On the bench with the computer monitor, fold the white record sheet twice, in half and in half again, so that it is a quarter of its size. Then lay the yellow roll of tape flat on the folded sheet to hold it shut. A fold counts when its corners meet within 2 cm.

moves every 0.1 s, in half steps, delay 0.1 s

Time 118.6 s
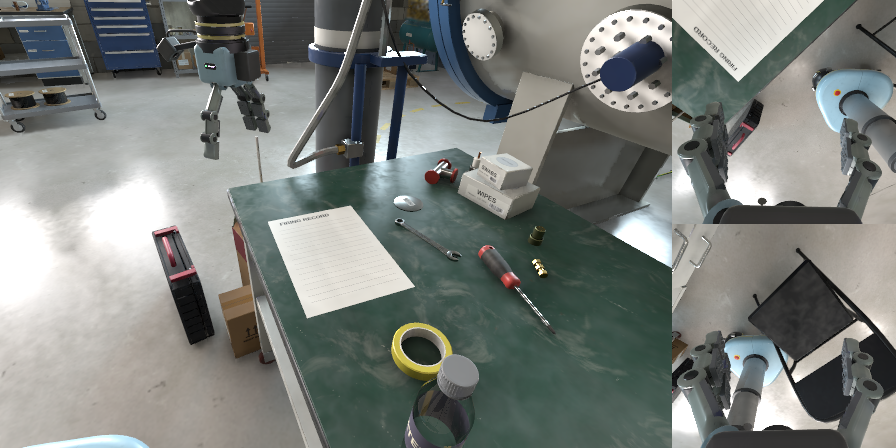C536 R471567190500600500464500407104e396509217 L462558386499600500464499407104e403478434

hold
R500504500 L500504500e498504498
R500514500e500514500 L500514500e500512500
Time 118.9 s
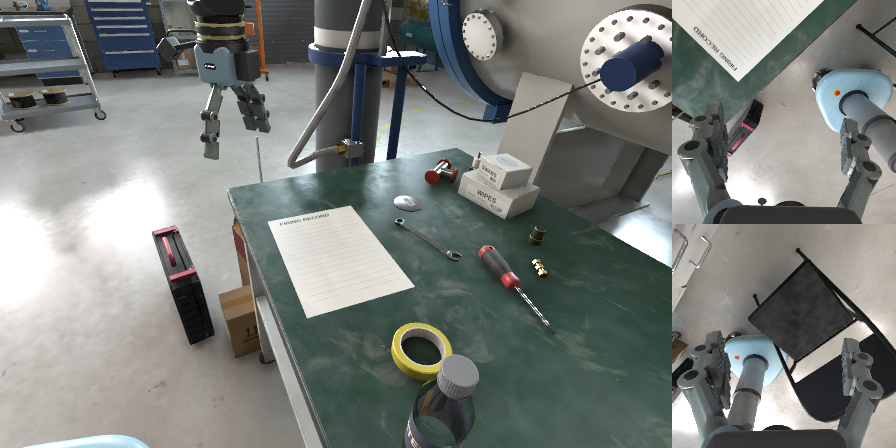C536 R471567190500600500464500407104e396509217 L462558386499600500464499407104e403478434

R498526500e500530500 L500526500e502522500
R498540500e500542500 L500538500e500538500
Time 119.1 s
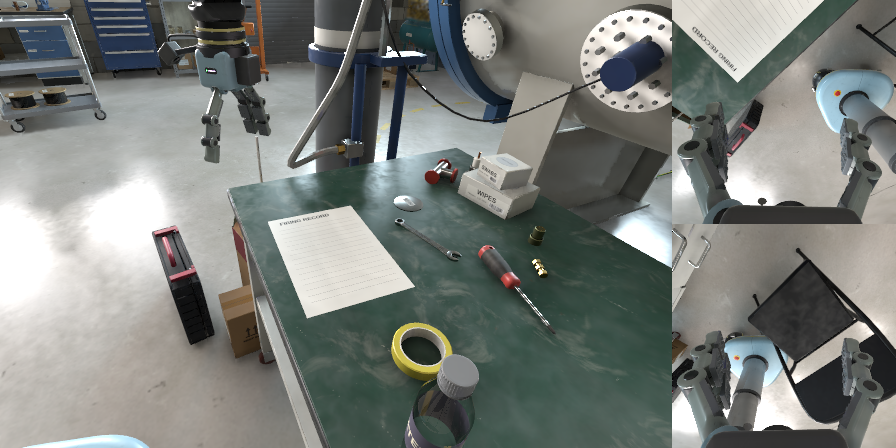C536 R471569190500600500464500407104e397510217 L462560386499600500464499407104e403479434

R500550500e500544500 L500550500e495562497
R500554500e500546500 L500552500e493568497
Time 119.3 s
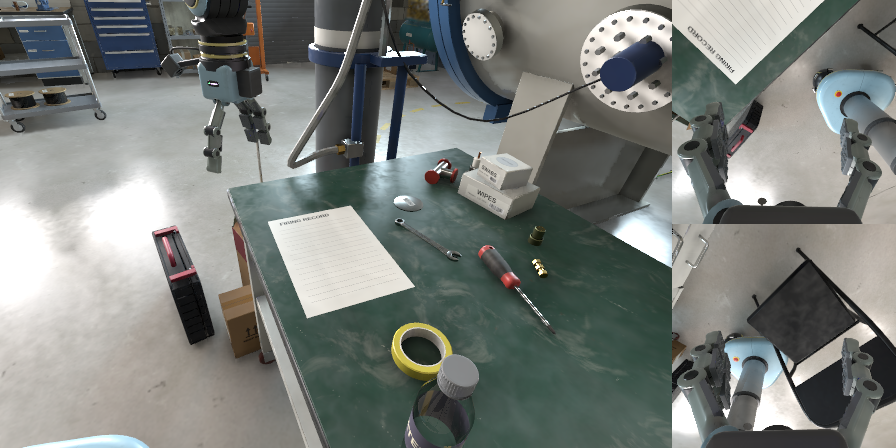C536 R471574190500600500464500407104e396515217 L462565386499600500464499407104e403483434

R500546500e500544500 L498546498e500550498
R498540500e500544500 L498540500e502534500
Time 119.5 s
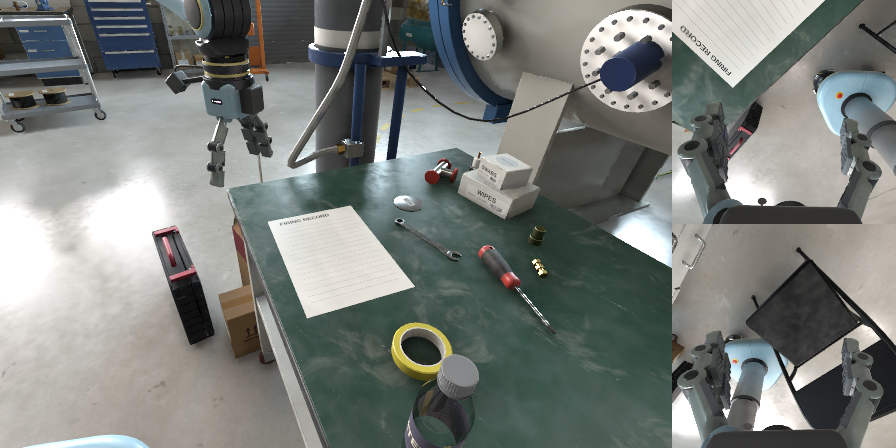C536 R471580190500600500464500407104e396519217 L463571386499600500464499407104e403491433

R500536500e500542500 L500536500e504526501
R500538500e500544500 L500538500e506526501
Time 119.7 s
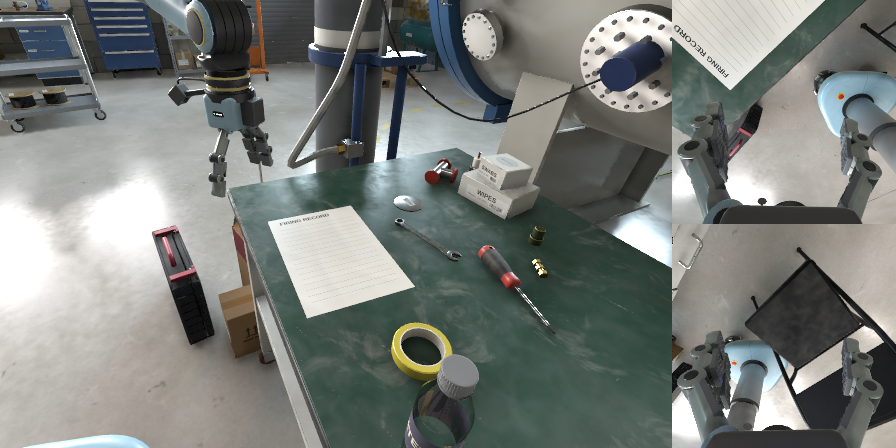C536 R471584190500600500464500407104e396524217 L462575386499600500464500407104e403495433

R500538500e500544500 L500540500e508524500
R498538500e500546500 L500538498e525476501
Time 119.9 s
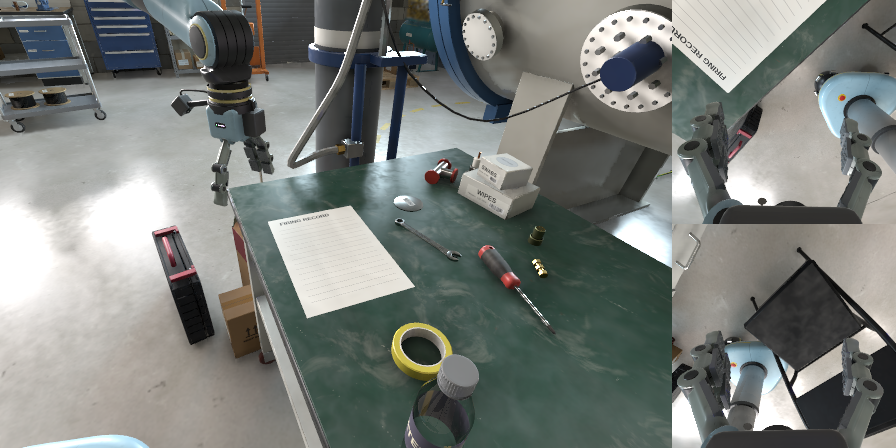C536 R471588190500600500464500407104e396529217 L463580386499600500464500407104e403498433

R500542500e500548500 L500542498e555418490
R500546500e500550500 L499548496500500502500e559430479
